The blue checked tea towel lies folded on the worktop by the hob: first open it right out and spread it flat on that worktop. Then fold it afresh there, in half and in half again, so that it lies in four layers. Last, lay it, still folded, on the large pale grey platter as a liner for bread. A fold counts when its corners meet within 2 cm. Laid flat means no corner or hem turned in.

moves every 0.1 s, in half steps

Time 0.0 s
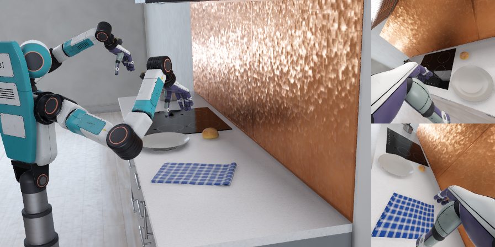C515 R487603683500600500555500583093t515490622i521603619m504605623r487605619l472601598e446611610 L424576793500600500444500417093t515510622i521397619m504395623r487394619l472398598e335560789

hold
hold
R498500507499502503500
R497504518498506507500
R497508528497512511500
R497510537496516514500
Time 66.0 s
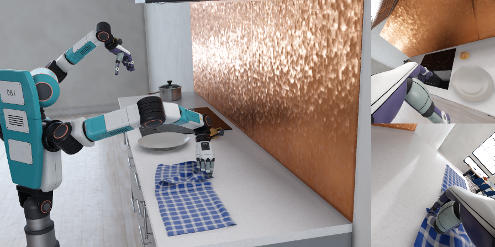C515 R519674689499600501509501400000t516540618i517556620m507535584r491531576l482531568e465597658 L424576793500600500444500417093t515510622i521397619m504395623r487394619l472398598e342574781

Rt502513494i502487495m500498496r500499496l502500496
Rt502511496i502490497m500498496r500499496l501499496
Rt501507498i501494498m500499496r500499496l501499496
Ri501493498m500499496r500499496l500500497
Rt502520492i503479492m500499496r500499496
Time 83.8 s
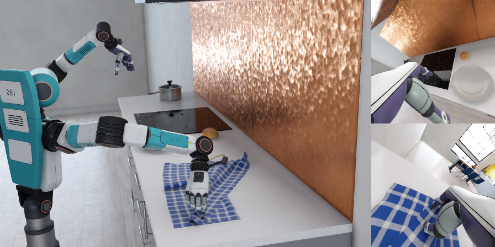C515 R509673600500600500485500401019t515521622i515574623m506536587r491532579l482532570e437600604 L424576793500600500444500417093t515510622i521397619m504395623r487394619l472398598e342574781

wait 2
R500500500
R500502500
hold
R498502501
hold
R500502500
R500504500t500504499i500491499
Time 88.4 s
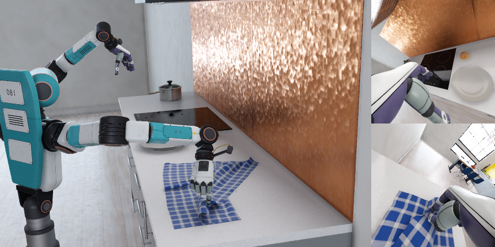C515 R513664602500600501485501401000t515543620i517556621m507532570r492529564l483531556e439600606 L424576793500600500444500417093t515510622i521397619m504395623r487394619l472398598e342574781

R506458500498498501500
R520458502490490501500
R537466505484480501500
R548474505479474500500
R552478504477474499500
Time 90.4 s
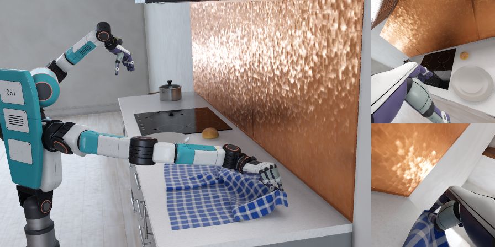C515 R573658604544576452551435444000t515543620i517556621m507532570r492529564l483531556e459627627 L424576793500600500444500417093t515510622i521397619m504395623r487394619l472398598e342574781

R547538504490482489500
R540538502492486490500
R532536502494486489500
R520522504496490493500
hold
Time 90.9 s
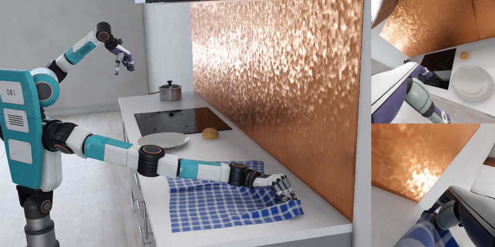C515 R585668605557567453553426458000t515543620i517556621m507532570r492529564l483531556e463640642 L424576793500600500444500417093t515510622i521397619m504395623r487394619l472398598e342574781

hold
hold
hold
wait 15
Rt504523488i505473487m500500501r500500499l500500502
Rt502508496i502488496m500501507r500500503l501500506
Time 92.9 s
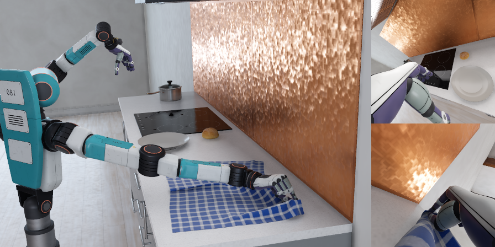C515 R585668605558567453552426458000t515543620i517556621m507532571r492529564l483531557e463640643 L424576793500600500444500417093t515510622i521397619m504395623r487394619l472398598e342574781

Rt500488501i499508501m500502509r499501507l500501510
Rt500479503i498516502m500501511r499502512
Rt500479502i497519502m499503511
Rt500488501i499510501l500500502
Rt500497500m500501503r500501502l499501505
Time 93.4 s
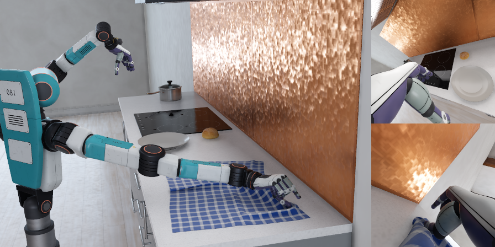C515 R585668605558567453552426458018t515522622i515573623m506536586r491531577l483532567e463640643 L424576793500600500444500417093t515510622i521397619m504395623r487394619l472398598e342574781

Rm500501501
Rl500501503
hold
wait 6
R495488497
R484468497
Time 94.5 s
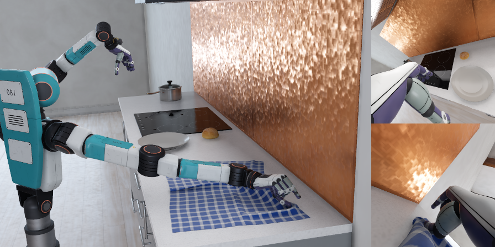C515 R585667605558567453552426458018t515522622i515573623m506536587r491532578l482533570e463639641 L425576793500600500444500417093t515510622i521397619m504395623r487394619l472398598e342574781

R473452502503498501500t500499500i500501500
R458452514506496506500t500495500i500505500
R443456527511494515500t500492500i500508500e470368432
R427456534516492522500t500489500i500510500e459358444
R414456532517492528500t500489500i500511499e450366455
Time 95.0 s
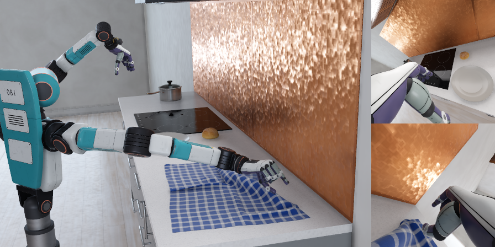C515 R572655610554575461560433456029t515515622i515581623m506537587r491532578l482533570e455612621 L424576793500600500444500417093t515510622i521397619m504395623r487394619l472398598e342574781

R410458533518492530500t500489500i500511499e445382465
R414460538519492527500t500489500i500510498e443402472
R420466545519492525500t500490500i500508498e447422479
R428478557516490524500
R439492572511492522500
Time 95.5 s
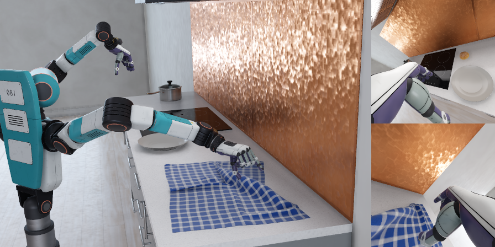C515 R551647621539589476575455452051t515499622i515595621m506537587r491532578l482533570e441587614 L424576793500600500444500417093t515510622i521397619m504395623r487394619l472398598e342574781

R447504582507492517500
R453510589507492515500
R456510590507492515500
R456512590507492515500
R454514593508494512500
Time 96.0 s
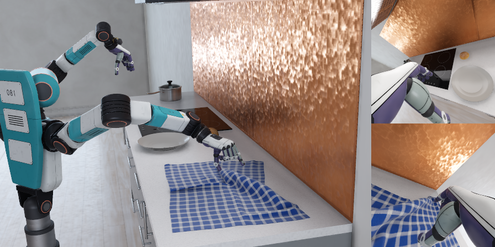C515 R537649645526595485584469456054t515497622i515596621m506537587r491532578l482533570e440585615 L424576793500600500444500417093t515510622i521397619m504395623r487394619l472398598e342574781

R454514593508494512500e519510515
R456514590506492513500e523512518
R456514590506492513500e525520517
R456514590506492513500e529528518
R456514590507492515500e535538522
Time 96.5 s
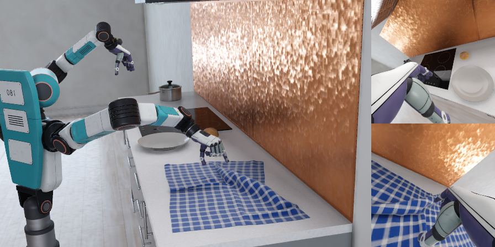C515 R523654673515599492590483461054t515497622i515596621m506537587r491532578l482533570e447590620 L424576793500600500444500417093t515510622i521397619m504395623r487394619l472398598e342574781

R456514590507492515500e537546524
R454514591506494513500e538542532
R455514588506494513500e534530539
R457514588506492513500e530512547
R462512577506492511500e523498545
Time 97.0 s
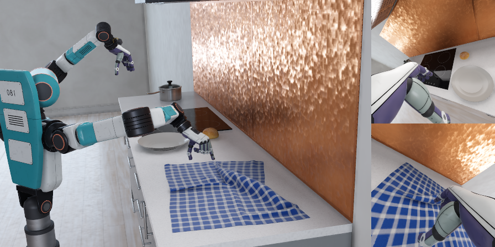C515 R510658698503600498594497466054t515497622i515596621m506537587r491532578l482533570e457599630 L424576793500600500444500417093t515510622i521397619m504395623r487394619l472398598e342574781

R478506543e511494526
R494500513e502500506
hold
R500496500503500501500
R500498500
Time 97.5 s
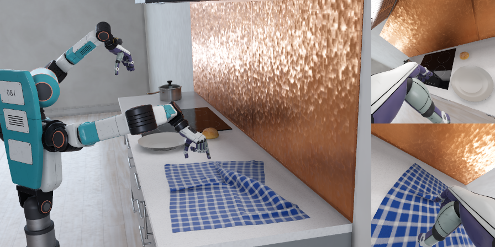C515 R507659703500600500595500468054t515497622i515596621m506537587r491532578l482533570e458598633 L424576793500600500444500417093t515510622i521397619m504395623r487394619l472398598e342574781

hold
hold
R492504482500502500500
R484508465499504498500e497562459
R481510460500504500500e493558458
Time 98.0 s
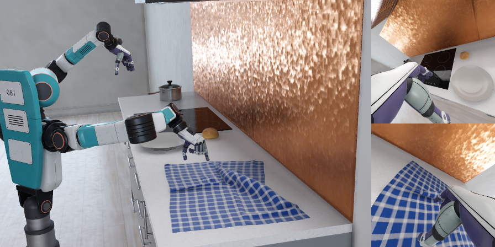C515 R505660699500600500594500466054t515497622i515596621m506537587r491532578l482533570e458605629 L424576793500600500444500417093t515510622i521397619m504395623r487394619l472398598e342574781

R479510463500504500500e483504468
R471514450500506500500e464438467
R463518432498508501500e450412464
R468526433498508501500
R478532452500506500500
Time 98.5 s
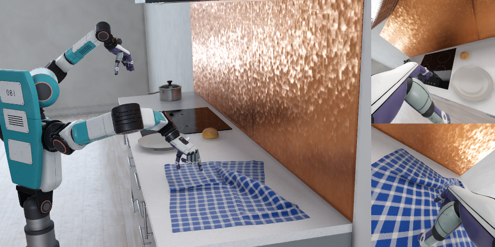C515 R498666684501600500592500461054t515497622i515596621m506537587r491532578l482533570e449594620 L424576793500600500444500417093t515510622i521397619m504395623r487394619l472398598e342574781

R490540476
R496540493
R497528499
hold
hold
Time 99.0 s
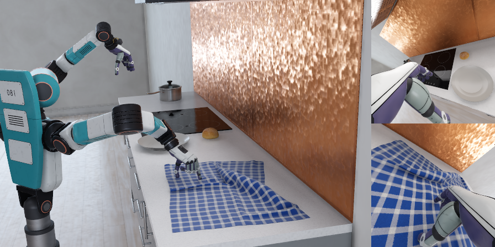C515 R497673682500600500592500460054t515497622i515596621m506537587r491532578l482533570e448594619 L424576793500600500444500417093t515510622i521397619m504395623r487394619l472398598e342574781

hold
hold
R500502500
R498504501
R496506501
R492508502
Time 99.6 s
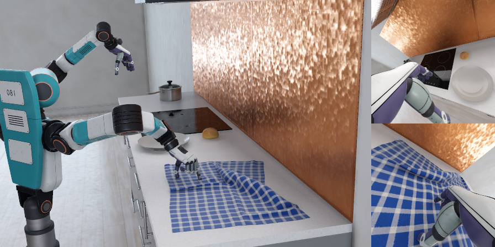C515 R497673682500600500592500460054t515497622i515596621m506537587r491532578l482533570e449595619 L424576793500600500444500417093t515510622i521397619m504395623r487394619l472398598e342574781

R483508506
R469508508500498500500
R458508512498496501500
R450508514498494501500
R446506515500494500500
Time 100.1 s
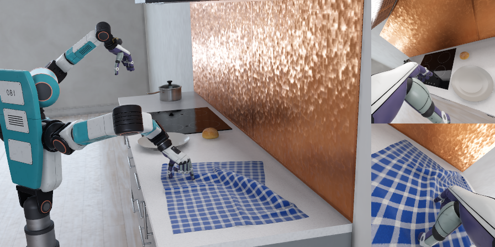C515 R490674685500600501592500462053t515498622i515596621m506537587r491532578l482533570e449595619 L424576793500600500444500417093t515510622i521397619m504395623r487394619l472398598e342574781

R444506516500494500500
R445506518497492499500t500499500
R446506515497494499500
R463506510
R484506503500498500500
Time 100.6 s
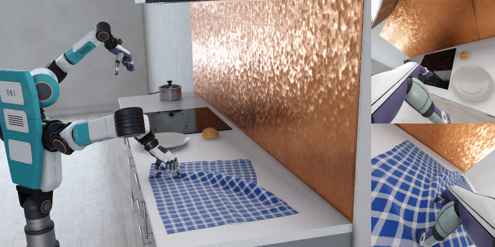C515 R476674689500600501594500467052t515499622i515596621m506537587r491532578l482533570e450597620 L424576793500600500444500417093t515510622i521397619m504395623r487394619l472398598e342574781

hold
hold
Rt500498500
R499502498
R503486491
R506466481
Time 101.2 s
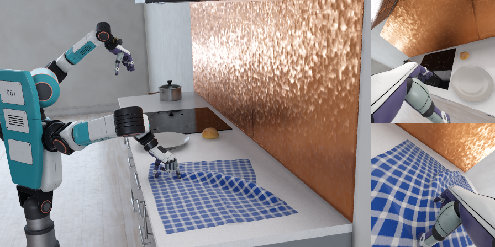C515 R475673689499600501595501468054t515497622i515596621m506537587r491532578l482533570e449595619 L425576793500600500444500417093t515510622i521397619m504395623r487394619l472398598e342574781

R507450477
R508448479t500501500
R510450478
R510454478
R506468487
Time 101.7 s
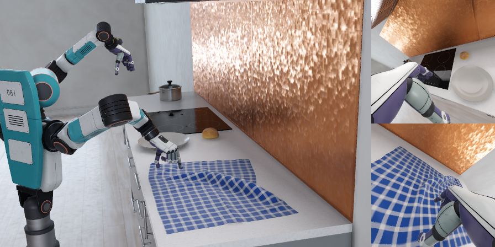C515 R478660683500600501595501468053t515498622i515596621m506537587r491532578l482533570e438584614 L424576793500600500444500417093t515510622i521397619m504395623r487394619l472398598e342574781

hold
hold
hold
R540504519
R580508539499498498500
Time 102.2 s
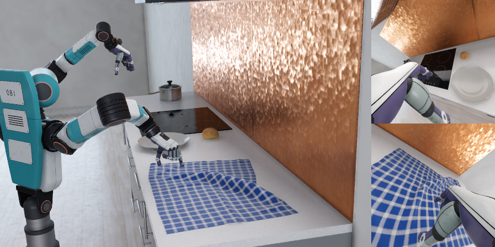C515 R479658683500600501595500468053t515498622i515596621m506537587r491532578l482533570e440585615 L424576793500600500444500417093t515510622i521397619m504395623r487394619l472398598e342574781

R596514549
R593512548499498498500
R576508539499498498500
R560506531499498498500e538564528
R555506528e530554526
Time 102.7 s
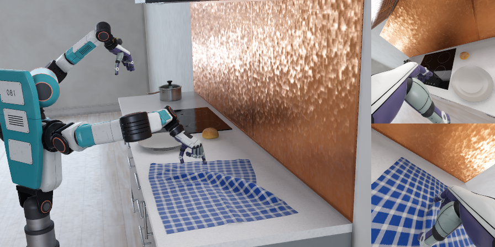C515 R504661695500600499595500470053t515498622i515596621m506537587r491532578l482533570e455604624 L424576793500600500444500417093t515510622i521397619m504395623r487394619l472398598e342574781

R554506524e523524531
R552506525500498500500e515476539
R553504527e510442551
R554506531501498497500e510446558
R571506538501498497500
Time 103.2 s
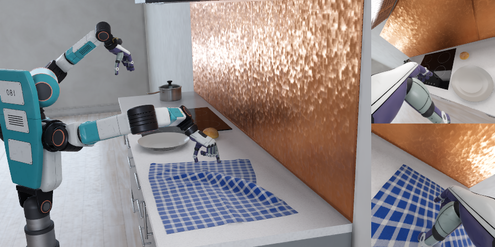C515 R519664702500600499596499471053t515498622i515596621m506537587r491532578l482533570e460598637 L424576793500600500444500417093t515510622i521397619m504395623r487394619l472398598e342574781

R584510544
R579516544502496499500
R564522536
R537532517501498497500
R512540505
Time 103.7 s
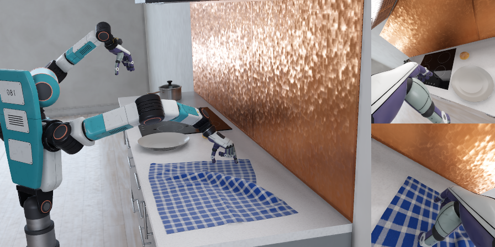C515 R537670712500600498596500473053t515498622i515596621m506537587r491532578l482533570e464595657 L424576793500600500444500417093t515510622i521397619m504395623r487394619l472398598e342574781

R500526500
R498508501
hold
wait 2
R499502498
R500504500
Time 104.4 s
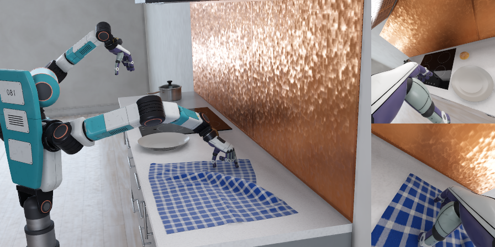C515 R537673712501600499596499473053t515498622i515596621m506537587r491532578l482533570e465597658 L424576793500600500444500417093t515510622i521397619m504395623r487394619l472398598e342574781

R497506503
R495508510
R488508523500494500500
R484508535500486500500t502499500
R478508543497482499500
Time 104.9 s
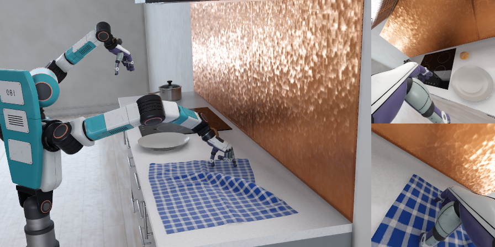C515 R535674717500600500598500478053t513499622i515596621m506537587r491532578l482533570e465596660 L424576793500600500444500417093t515510622i521397619m504395623r487394619l472398598e342574781

R474508550499482498500t503499500
R474508555499482498500t504499500
R475508552499482498500
R485508532499488498500t505499501
R495508510
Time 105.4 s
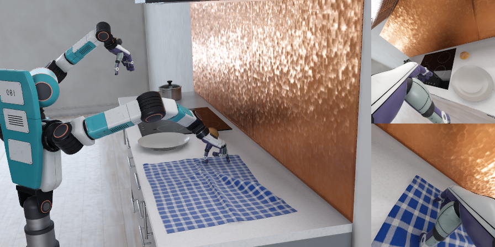C515 R530674729500600499600500493053t513498622i515596621m506537587r491532578l482533570e464595665 L424576793500600500444500417093t515510622i521397619m504395623r487394619l472398598e342574781

Rt505499501
hold
Rt505500500
hold
R499490498
